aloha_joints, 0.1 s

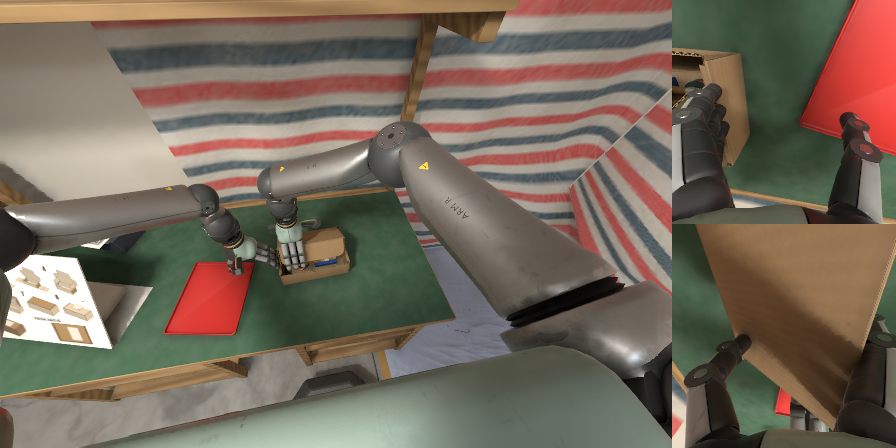R joints 94 -7 -123 67 -58 11 -15, 584 55 852, 10 1 -99, -99 -4 -10, 106, tips 0 -46 146, 23 78 145, 0 78 145, -23 78 145. L joints 88 36 -114 91 -59 1 56, 543 190 824, 1 -11 -99, -3 99 -11, 126, tips 0 73 145, 23 -72 146, 0 -72 147, -23 -72 147. Torso joints 764. Base. Head -10 50. Camera 130 -11 1487, 63 -11 -77, -17 -99 0
[1.531, 0.623, -1.987, 1.582, -1.034, 0.021, 0.985, 1.00, 0.000, 0.073, 0.145, 0.023, -0.072, 0.146, 0.000, -0.072, 0.147, -0.023, -0.072, 0.147, 1.640, -0.126, -2.150, 1.162, -1.014, 0.184, -0.259, 0.84, 0.000, -0.046, 0.146, 0.023, 0.078, 0.145, 0.000, 0.078, 0.145, -0.023, 0.078, 0.145, 0.764, 0.000, 0.000, 0.000, -0.173, 0.873]

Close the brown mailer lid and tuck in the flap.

[1.528, 0.601, -1.996, 1.568, -1.048, 0.012, 0.993, 0.89, 0.000, 0.072, 0.145, 0.023, -0.070, 0.147, 0.000, -0.067, 0.148, -0.023, -0.070, 0.148, 1.635, -0.128, -2.153, 1.153, -1.014, 0.195, -0.265, 0.70, 0.000, -0.031, 0.145, 0.023, 0.070, 0.148, 0.000, 0.071, 0.148, -0.023, 0.073, 0.148, 0.764, 0.000, 0.000, 0.000, -0.174, 0.873]
